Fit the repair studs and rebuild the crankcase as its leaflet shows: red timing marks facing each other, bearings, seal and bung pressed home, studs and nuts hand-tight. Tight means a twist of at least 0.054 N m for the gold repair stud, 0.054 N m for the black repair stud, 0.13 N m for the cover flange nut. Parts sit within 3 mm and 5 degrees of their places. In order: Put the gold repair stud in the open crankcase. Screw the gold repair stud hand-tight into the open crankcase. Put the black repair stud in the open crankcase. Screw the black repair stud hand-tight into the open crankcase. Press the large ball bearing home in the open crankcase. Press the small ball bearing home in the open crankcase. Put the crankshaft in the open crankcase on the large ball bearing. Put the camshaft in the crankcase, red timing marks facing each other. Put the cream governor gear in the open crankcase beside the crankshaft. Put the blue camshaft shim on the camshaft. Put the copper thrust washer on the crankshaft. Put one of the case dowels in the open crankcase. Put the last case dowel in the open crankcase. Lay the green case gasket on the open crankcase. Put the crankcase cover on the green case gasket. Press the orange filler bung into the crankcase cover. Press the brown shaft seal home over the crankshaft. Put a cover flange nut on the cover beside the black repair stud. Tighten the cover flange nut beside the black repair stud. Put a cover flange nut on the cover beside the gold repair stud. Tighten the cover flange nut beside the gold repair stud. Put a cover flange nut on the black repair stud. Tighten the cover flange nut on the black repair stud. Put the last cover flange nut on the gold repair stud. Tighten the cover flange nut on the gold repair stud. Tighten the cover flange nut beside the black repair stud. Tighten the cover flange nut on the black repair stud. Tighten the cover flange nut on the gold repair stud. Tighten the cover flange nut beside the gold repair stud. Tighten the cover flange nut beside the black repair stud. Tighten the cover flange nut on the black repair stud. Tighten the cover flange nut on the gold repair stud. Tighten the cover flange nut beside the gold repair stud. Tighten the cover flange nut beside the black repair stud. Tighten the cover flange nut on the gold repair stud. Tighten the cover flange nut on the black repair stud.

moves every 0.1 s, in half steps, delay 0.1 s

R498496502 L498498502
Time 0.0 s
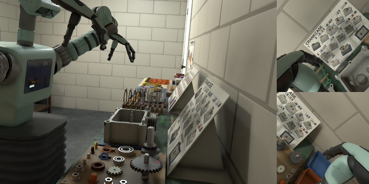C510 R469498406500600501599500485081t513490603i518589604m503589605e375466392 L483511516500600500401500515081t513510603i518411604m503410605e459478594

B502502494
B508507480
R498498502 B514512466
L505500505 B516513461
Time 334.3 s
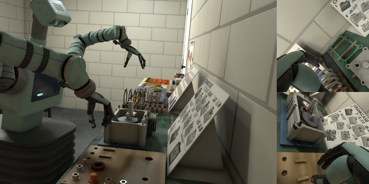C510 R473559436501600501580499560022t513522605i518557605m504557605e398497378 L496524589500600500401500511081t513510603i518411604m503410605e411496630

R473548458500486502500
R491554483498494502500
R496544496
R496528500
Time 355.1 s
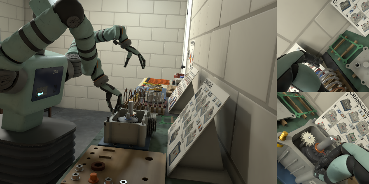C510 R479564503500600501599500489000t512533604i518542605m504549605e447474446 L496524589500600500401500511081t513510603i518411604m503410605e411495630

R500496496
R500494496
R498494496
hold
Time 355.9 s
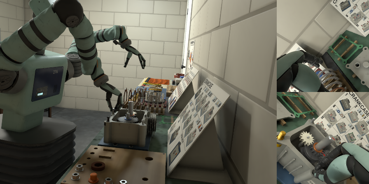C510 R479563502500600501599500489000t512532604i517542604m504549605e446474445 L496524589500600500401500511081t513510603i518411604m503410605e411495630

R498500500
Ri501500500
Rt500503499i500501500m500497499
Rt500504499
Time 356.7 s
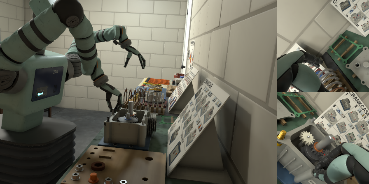C510 R479564502500600501599500489001t513532604i517543604m504549605e446474445 L496524589500600500401500511081t513510603i518411604m503410605e411495630

R496494502
hold
R498498500
R498500498
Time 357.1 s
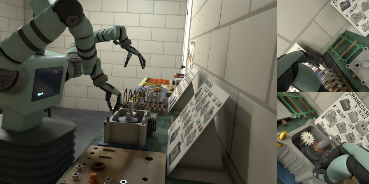C510 R478563502500600501599500489001t513532604i517542604m504549605e446474446 L496524589500600500401500511081t513510603i518411604m503410605e411495630

hold
hold
R498500498t500503499
Ri501500500
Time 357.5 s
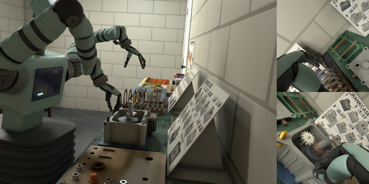C510 R479564502500600501599500489001t513532604i517542604m504549605e446474446 L496524589500600500401500511081t513510603i518411604m503410605e411495630

R496500498
R498500498
R498496498t500504499i499499500m500496499
R498494500i499499499
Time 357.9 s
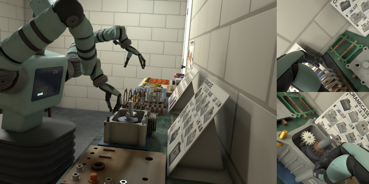C510 R479564502500600501599500489001t513532604i518542604m504549605e447474446 L496524589500600500401500511081t513510603i518411604m503410605e411495630

R498496500m500496498
R498496502t500505498
R498494502
hold
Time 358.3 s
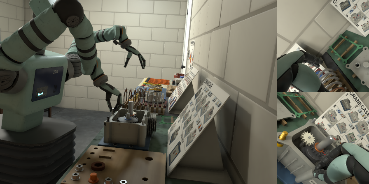C510 R479563503500600501599500489000t513532604i517542604m503548605e446474446 L496524589500600500401500511081t513510603i518411604m503410605e411495630

R498498498
R498500498
R498500498
R498500498
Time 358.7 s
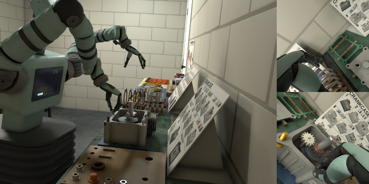C510 R479563503500600501599500489000t513532604i517542604m503548605e446474446 L496524589500600500401500511081t513510603i518411604m503410605e411495630

hold
hold
R496500498
hold
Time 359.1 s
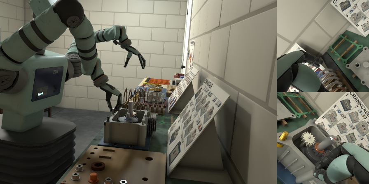C510 R479564503500600501599500489000t513533604i517542604m503548605e447474447 L496524589500600500401500511081t513510603i518411604m503410605e411495630

R498500498
R498502498
R498500498
hold
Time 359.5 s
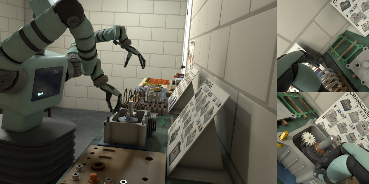C510 R479564503500600501599500489000t513533604i517542604m503548605e447474447 L496524589500600500401500511081t513510603i518411604m503410605e411495630

hold
hold
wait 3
R496496498
hold
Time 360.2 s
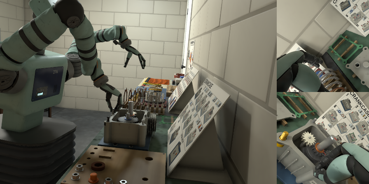C510 R479564503500600501599500489000t513533604i517542604m503548605e447474447 L496524589500600500401500511081t513510603i518411604m503410605e411495630

R498496496t499504499i500499500
R498494500
hold
R498498502
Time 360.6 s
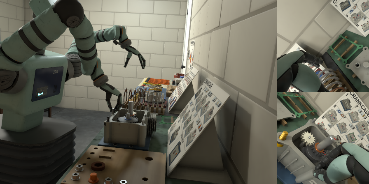C510 R479564503500600501599500489000t513532604i517542604m503548605e447474446 L496524589500600500401500511081t513510603i518411604m503410605e411495630

hold
hold
R498498498
hold
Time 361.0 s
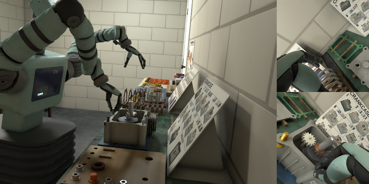C510 R479564503500600501599500489000t513532604i517542604m503548605e447474447 L496524589500600500401500511081t513510603i518411604m503410605e411495630

hold
hold
R498500498
R498502498
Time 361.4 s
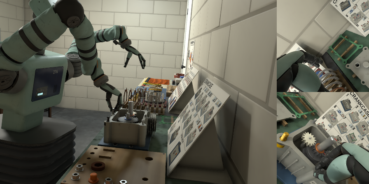C510 R479564503500600501599500489000t513532604i517542604m503548605e447474447 L496524589500600500401500511081t513510603i518411604m503410605e411495630

R498504498500498500500
R498506498
R498496498
hold
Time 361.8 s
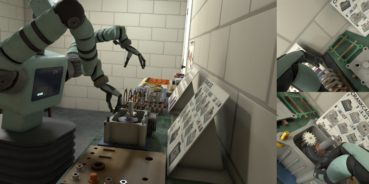C510 R479565503500600501599500490000t513532604i517542604m503548605e447475447 L496524589500600500401500511081t513510603i518411604m503410605e411495630

hold
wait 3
Rt499503499m500497499
Rt500501500m500499500
Rt500499500i500501500m500501500
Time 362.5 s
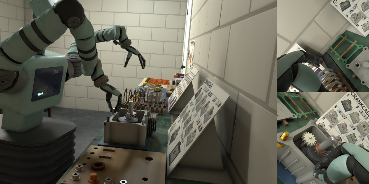C510 R479564503500600501599500490000t513532604i517542604m503548605e447475447 L496524589500600500401500511081t513510603i518411604m503410605e411495630

Rt500499500i500502500m500501500
Rt500498500i500503500m500502500
Rt500497500i500503501m500503500
Rt500494500i500509501m500506500
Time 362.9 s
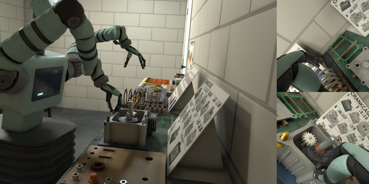C510 R479564503500600501599500490004t513531604i517544604m503550605e447475447 L496524589500600500401500511081t513510603i518411604m503410605e411495630

R496498500t500493500i500510501m500506500
Rt500494500i500509501
hold
R498496498t500498500i500503500
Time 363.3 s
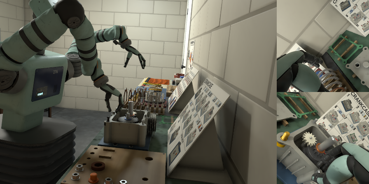C510 R479564503500600501599500490018t513524604i517553605m503556605e447475447 L496524589500600500401500511081t513510603i518411604m503410605e411495630

hold
R498494498
R496488496
R496482496
